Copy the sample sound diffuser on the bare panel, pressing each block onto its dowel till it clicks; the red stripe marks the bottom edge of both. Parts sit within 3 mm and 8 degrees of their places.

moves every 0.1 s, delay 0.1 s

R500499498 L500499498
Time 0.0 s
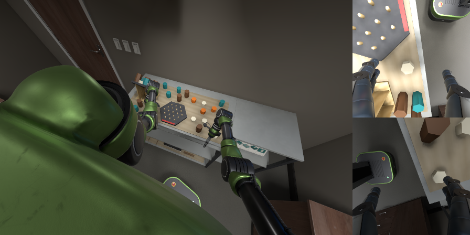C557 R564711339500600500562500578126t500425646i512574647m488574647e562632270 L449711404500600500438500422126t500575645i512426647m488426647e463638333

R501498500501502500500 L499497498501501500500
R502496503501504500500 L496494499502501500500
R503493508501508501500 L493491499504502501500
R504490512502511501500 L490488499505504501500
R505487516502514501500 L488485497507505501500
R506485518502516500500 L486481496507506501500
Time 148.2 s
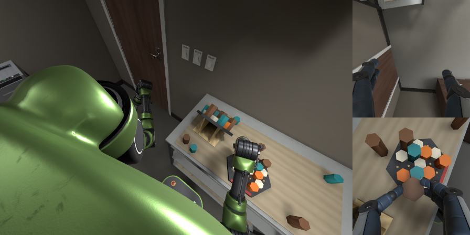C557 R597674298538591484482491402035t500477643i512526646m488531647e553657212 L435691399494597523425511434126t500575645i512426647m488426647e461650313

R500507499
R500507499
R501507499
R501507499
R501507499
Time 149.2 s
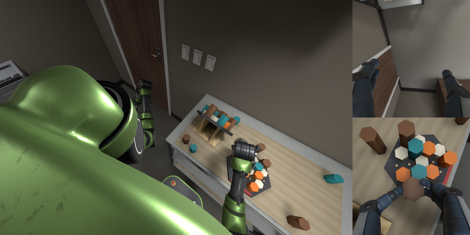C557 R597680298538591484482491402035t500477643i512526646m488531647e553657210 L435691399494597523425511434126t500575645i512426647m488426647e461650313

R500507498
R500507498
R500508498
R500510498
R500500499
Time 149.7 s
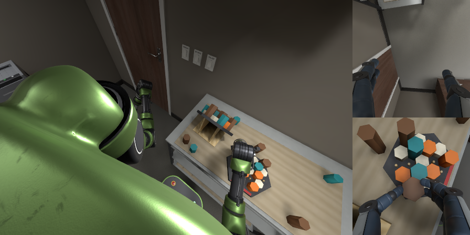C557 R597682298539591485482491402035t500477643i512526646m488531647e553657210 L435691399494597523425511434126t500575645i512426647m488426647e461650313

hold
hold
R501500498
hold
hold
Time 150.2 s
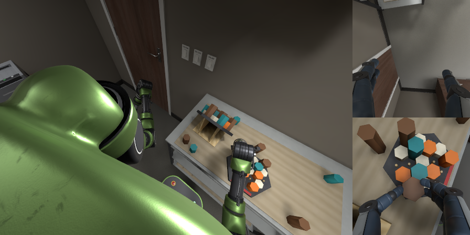C557 R597681298538591484482491402035t500477643i512526646m488531647e552657210 L435691399494597523425511435126t500575645i512426647m488426647e461650313

hold
hold
R500493498
R500486498
R500477498
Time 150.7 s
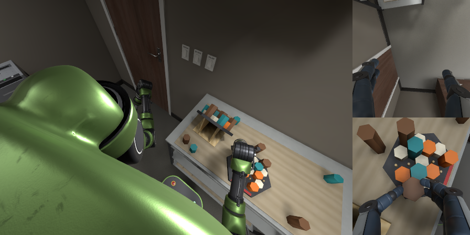C557 R597681298538591484482491402035t500477643i512526646m488531647e552657210 L435691399494597523425511434126t500575645i512426647m488426647e461650313

R500471498500500501500
R499470498
R500473498
R500479498
R500484498
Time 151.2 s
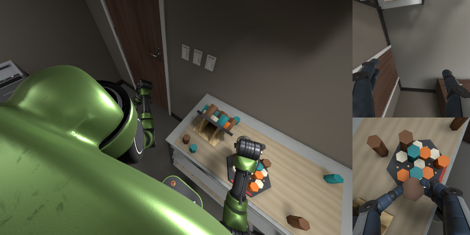C557 R597670297538591485482491402035t500477643i512526646m488531647e553657213 L435691399494597523425511434126t500575645i512426647m488426647e461650313

R500490498
R500494499
R500497499
hold
hold
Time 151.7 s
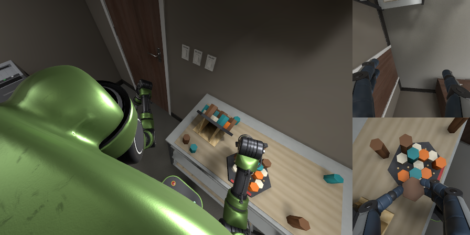C557 R597667297538591484482491402035t500477643i512526646m488531647e554657215 L435691399494597523425511434126t500575645i512426647m488426647e461650313

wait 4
R500500499
R500503499500501499500
R500505499
R500507499
R499507499
R499507499
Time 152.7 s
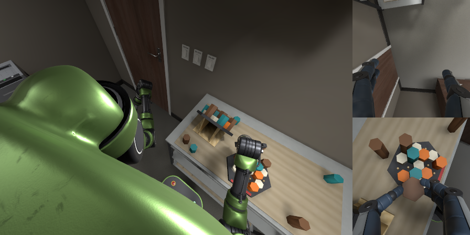C557 R597668297538591484481491402035t500477643i512526646m488531647e554657215 L435691399494597523425511434126t500575645i512426647m488426647e461650313

R499507499
R500507499
R500507498
R500507498
R500507498
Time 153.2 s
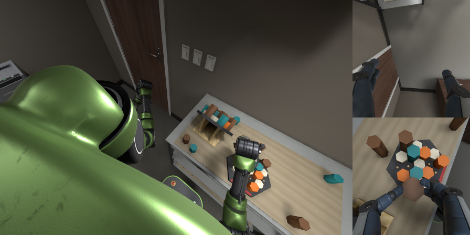C557 R596672298538591484481491402035t500477643i512526646m488531647e553657214 L435691399494597523425511434126t500575645i512426647m488426647e461650313

R500507498
R500507498
R500507498
R500507498
R500507499
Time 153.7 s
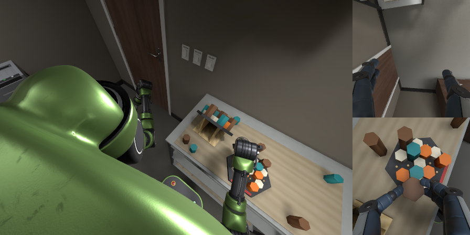C557 R596675297538591484481491402035t500477643i512526646m488531647e553657212 L435691399494597523425511434126t500575645i512426647m488426647e461650313

R501507499
R501507499
R501507499
R501507499
R501507499
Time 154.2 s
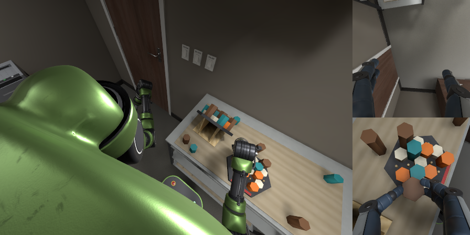C557 R597678298538591484481491402035t500477643i512526646m488531647e553657211 L435691399494597523425511434126t500575645i512426647m488426647e461650313

R500507499
R500507499
R500507498
R500507498
R500508497
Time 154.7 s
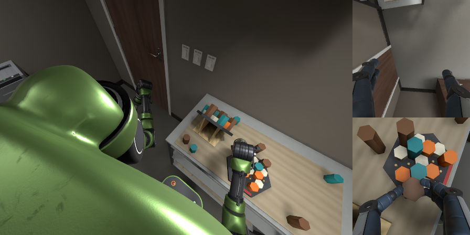C557 R597681298538591484481491402035t500477643i512526646m488531647e553657210 L435691399494597523425511434126t500575645i512426647m488426647e461650313

R500507498
R500510498
R501500499
R501499499
hold
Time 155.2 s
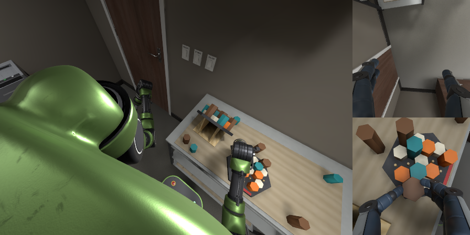C557 R597682298539591484481491402035t500477643i512526646m488531647e553657210 L435691399495597523425511434126t500575645i512426647m488426647e462650313

hold
hold
hold
R499499498500500499500
R499497498499500497500
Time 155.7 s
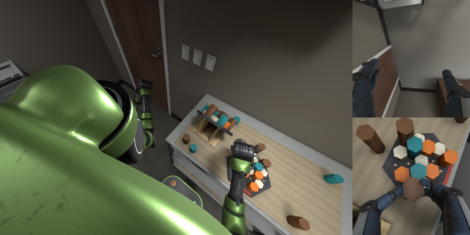C557 R597681298538591484481491402035t500477643i512526646m488531647e553657210 L435691399494597523425511434126t500575645i512426647m488426647e461650313

R499497499497499496500
R499498499496499494500
R499499500495499493500
R500500499495500493500
R500499499496500494500
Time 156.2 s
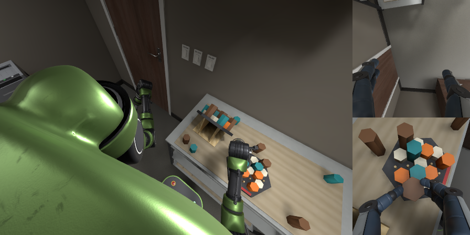C557 R596681297545587480481487403035t500477643i512526646m488531647e552657210 L435691399494597523425511434126t500575645i512426647m488426647e461650313

R500500499497500496500
R500500499498500497500
hold
R500499499
hold
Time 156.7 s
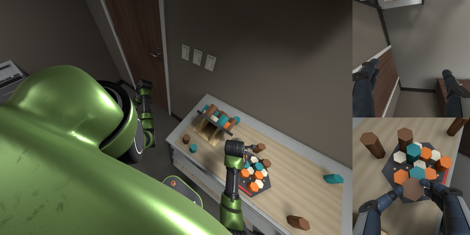C557 R597681298549584477481485403035t500477643i512526646m488531647e553657212 L435691399494597523425511434126t500575645i512426647m488426647e461650313

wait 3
R500500499
R500502499
R500503499
R500505499
R500506499
R500507499
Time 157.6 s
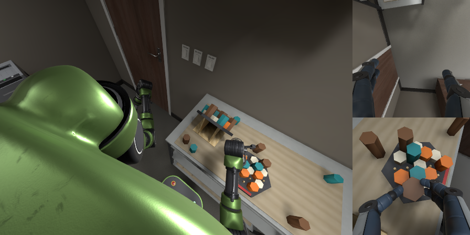C557 R596682298549584477481484403035t500477643i512526646m488531647e553657212 L435691399494597523425511434126t500575645i512426647m488426647e461650313

R500507499
R500507498
R500507498
R500507498
R500506499
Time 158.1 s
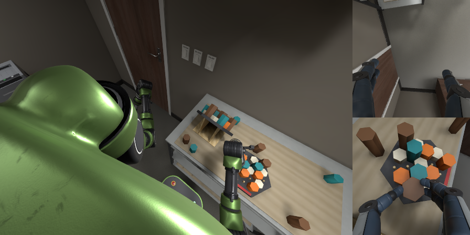C557 R596685298549584477481484403035t500477643i512526646m488531647e552657211 L435691399494597523425511434126t500575645i512426647m488426647e461650313

hold
hold
hold
R500502498t500515495i500486496m500482495
R500498498t500504499i500497499m500496499
R500490498501500501500t500499500i500501500m500501500
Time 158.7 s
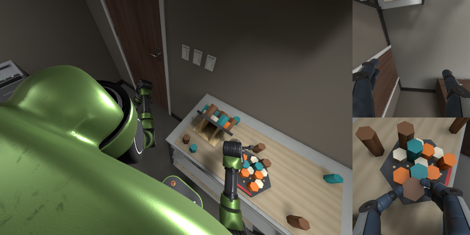C557 R597686298550584476481484403035t500477643i512526646m488531647e553657211 L435691399494597523425511434126t500575645i512426647m488426647e461650313

R501481499501498502500t500498500i500503500m500502500
R503476502502495504500t500497500i500504500m500503500
R507478506502490508500t500494500i500507500m500504499
R512486512502486511500t500491501i500507500
R517492519502484514500t500492502m500502500
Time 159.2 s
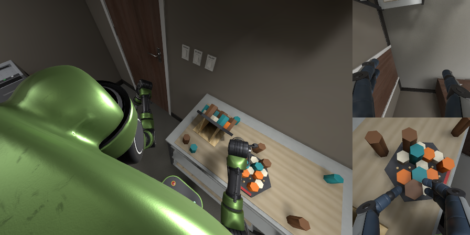C557 R597680299547586480486485402043t500473643i512530646m488535647e553657212 L435691399494597523425511434126t500575645i512426647m488426647e461650313

R522497527502483514500t500494502
R526500534503482515500m500499500
R529502543503482514500
R530502550503483513500t500499500
R529502557503486510500
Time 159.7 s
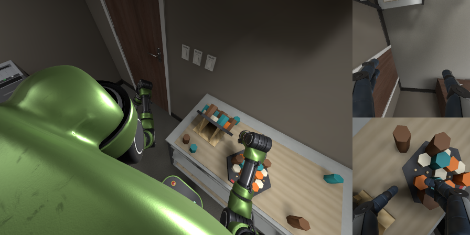C557 R606679313531595493514488402055t500464645i512535646m488536647e559656223 L435691399494597523425511435126t500575645i512426647m488426647e461650313

R527502560503490507500t500499500
R523503563504494504500
R519503564505498502500
R514503565505500500500
R510503566505503499500
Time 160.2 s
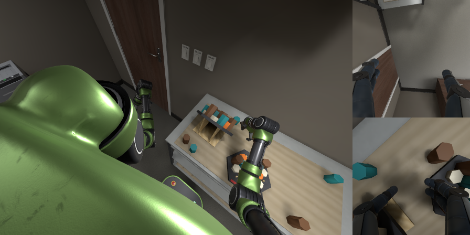C557 R615680335524597499526493404055t500463645i512535646m488536647e570648244 L435691398494597523425511434126t500575645i512426647m488426647e461650312

R505503567505504499500
R501503566505505500500
R498503560504506500500
R496504550504506501500
R496507535503505501500
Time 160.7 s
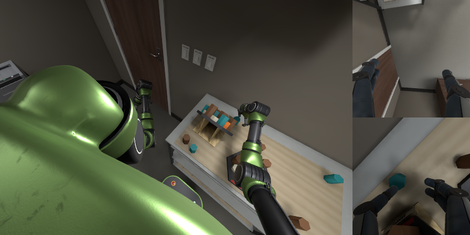C557 R618682364524597503520498402055t500463645i512535646m488536647e575634263 L435691398494597523425511434126t500575645i512426647m488426647e461650312

R496510522
R497511512502502501500
R498509505
R499506501501501500500
hold
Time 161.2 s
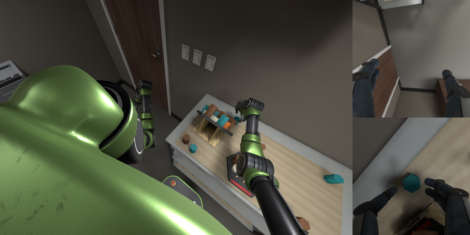C557 R617686373522597504516500401055t500463645i512535646m488536647e577626272 L435691398494597523425511434126t500575645i512426647m488426647e461650312

hold
hold
R500506498
R501513498
R501519498
R501520498
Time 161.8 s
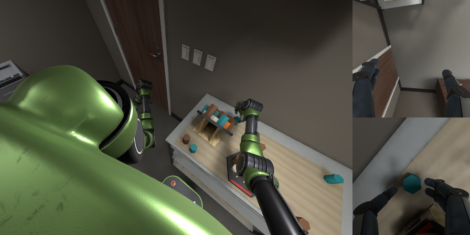C557 R617687373523597504516500401055t500463645i512535646m488536647e577626272 L435691398494597523425511434126t500575645i512426647m488426647e461650312

R500517498
R500512498
hold
hold
hold
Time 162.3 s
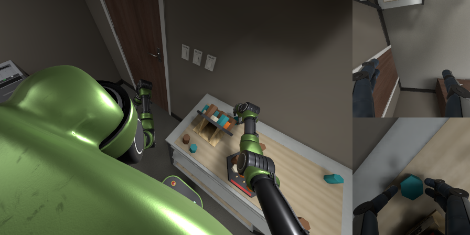C557 R617695373523597504516500401055t500463645i512535646m488536647e577625273 L435691398494597523425511434126t500575645i512426647m488426647e461650312

hold
hold
hold
R500499497
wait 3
R500499498500501500500t500504500i500496501m500495500
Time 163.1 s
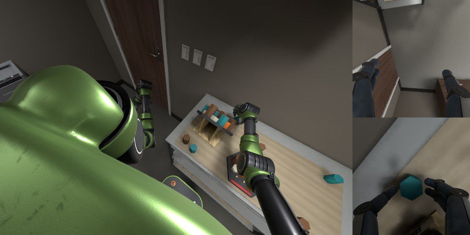C557 R617695372523597504516500401055t500463645i512535646m488536647e577625273 L435691398494597523425511434126t500575645i512426647m488426647e461650312

R500500499t500505500
R500500499t500505500i500495500m500495500
R500500499t500505500i500495500m500495500
Rt500505500i500494500m500494500
R500497497t500505500i500495500m500494500
R500490494500498500500t500501500i500499500m500499500
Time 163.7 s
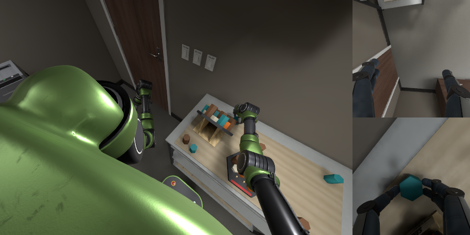C557 R617695373523597504515500401042t500470645i512529647m488529647e577625273 L435691398494597523425511434126t500575645i512426647m488426647e461650312

R500482487500497500500t500511497i500492498m500492498
R500478473500492500500t500522492i500484495m500484495
R500478457500488500500t500529488i500477492m500477492
R500480441499483500500
R500481432499480500500i500476492m500476492
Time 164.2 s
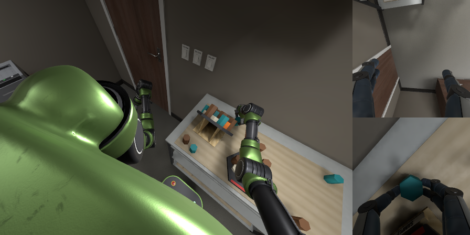C557 R617690368523597505520500402038t500472645i512528647m488528647e576633265 L435691398494597523425511434126t500575645i512426647m488426647e461650312

R501482427499478500500
R500482426499477500500
R500482425498477500500
R500482425498477500500
R500482425498478500500
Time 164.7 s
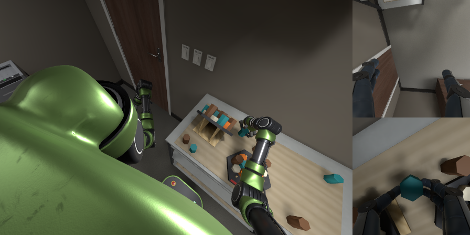C557 R617683342521597511546500411037t500473644i512528647m488528647e573647244 L435691398494597523425511434126t500575645i512426647m488426647e461650312

R501482427498478500500
R501484434499480500500
R501488444499483500500
R500495458499487500500
R500502471499491500500
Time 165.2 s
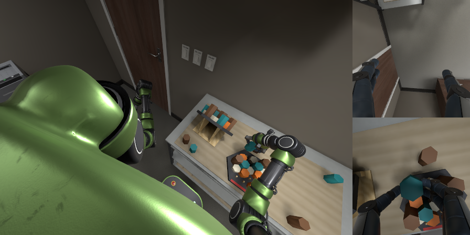C557 R617676312518597516572498431037t500473644i512528647m488528647e569653228 L435691399494597523425511434126t500575645i512426647m488426647e461650313

R500507483
R501508490
R500506495499499500500
hold
hold
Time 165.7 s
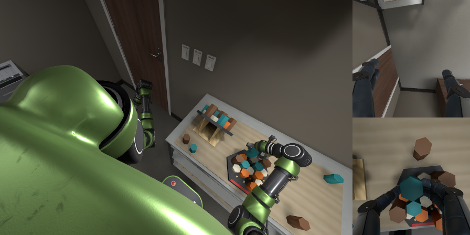C557 R617678304517597516577497437037t500473644i512528647m488528647e567654224 L435691399494597523425511434126t500575645i512426647m488426647e461650313

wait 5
R500499499
hold
hold
R500501500
R500502500t500526491
R500507500500501500500
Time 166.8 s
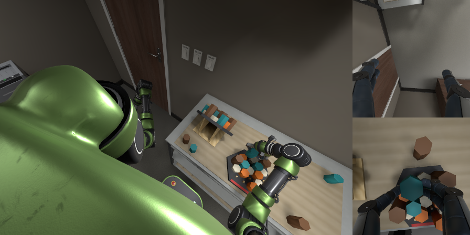C557 R617678304517597516577497437037t500473644i512528647m488528647e567654224 L435691399494597523425511434126t500575645i512426647m488426647e461650313

R500512499
R499517499
R498520499
R499522498
R500522498
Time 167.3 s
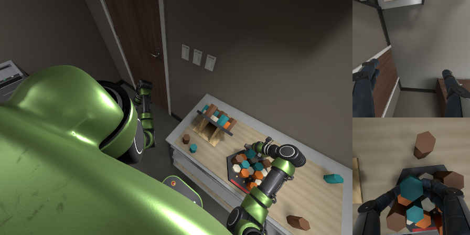C557 R617684305517597515577497436037t500473644i512528647m488528647e566655223 L435691399494597523425511434126t500575645i512426647m488426647e461650313

R501521498
R501519498
R500514498
hold
hold
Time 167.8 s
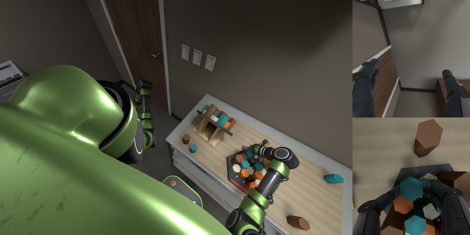C557 R617691304517597516577497436037t500473644i512528646m488528647e565655222 L435691399494597523425511434126t500575645i512426647m488426647e461650313

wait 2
R499501499t500513497i500487497m500487497
R499498499t500499500i500499500m500499500
R499489499t500499500i500501500m500501500
R499479499t500497500i500502500m500502500
R496469499501504498500t500497500i500503500m500503500
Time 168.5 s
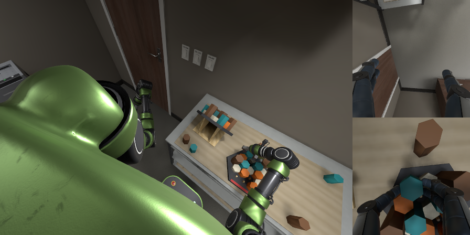C557 R617691304517597515577497436041t500471645i512529647m488529647e565655222 L435691399494597523425511435126t500575645i512426647m488426647e461650313

R490466500503508497500t500493500i500506499m500507499
R477472501505514495500i500506500
R465479503506517494500t500495501i500504500m500504500
R450487505508517493500m500501500
R439492507508513492500
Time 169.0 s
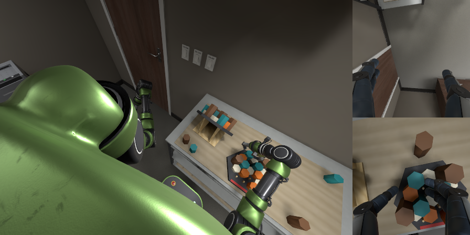C557 R613680305522596517570496429054t500465645i512535646m488536646e561656219 L435691399494597523425511434126t500575645i512426647m488426647e461650312

R432496508508507493500
R430498508507500493500
R430499508506493495500
R431501508505488497500
R431503508503484500500
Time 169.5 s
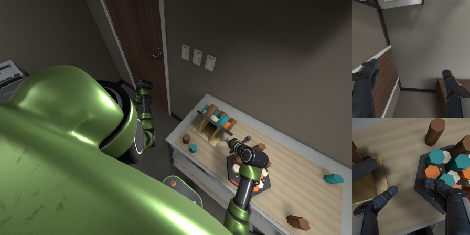C557 R586678309535591523561497421056t500463645i512536647m488536646e551657206 L435691399494597523425511434126t500575645i512426647m488426647e461650313

R431505508500481502500
R432506508497480505500
R433506508494479507500
R436505509490480509500
R439504509487482510500
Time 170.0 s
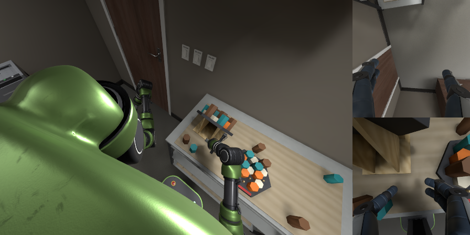C557 R561679313528591530577498436056t500463646i512536647m488536646e552657204 L435691399494597523425511434126t500575645i512426647m488426647e461650313

R445504509484486512500
R451504508482489512500
R461504506482493511500
R472504504484496509500
R481506502488498507500
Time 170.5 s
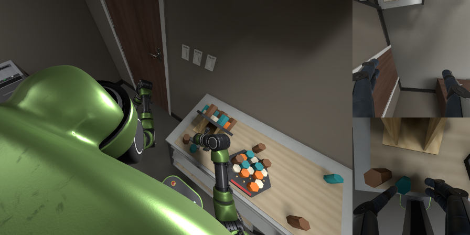C557 R536682317508599514589499454056t500463646i512536647m488536646e551656220 L435691399494597523425511434126t500575645i512426647m488426647e461650313

R489508501491499505500
R494509500495499504500
R497508499497500502500
R499506499
hold
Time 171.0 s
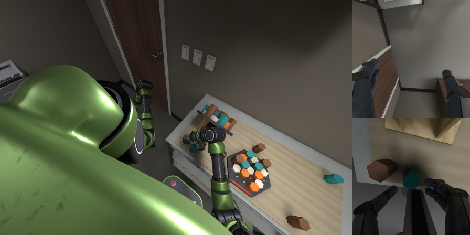C557 R530685317501600501590500456056t500463646i512536647m488536646e551655226 L435691399494597523425511434126t500575645i512426647m488426647e461650312

hold
hold
hold
R500506499500500501500
R501513500
R501519500
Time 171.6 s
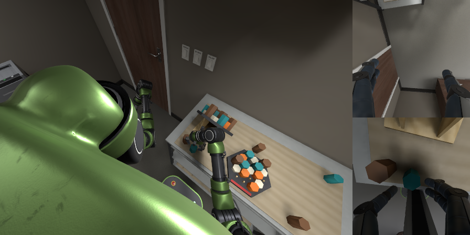C557 R530686317500600501590500456056t500463646i512536647m488536646e551655226 L435691399494597523425511434126t500575645i512426647m488426647e461650312

R500521499
R500517498
R500512498
hold
R500503499
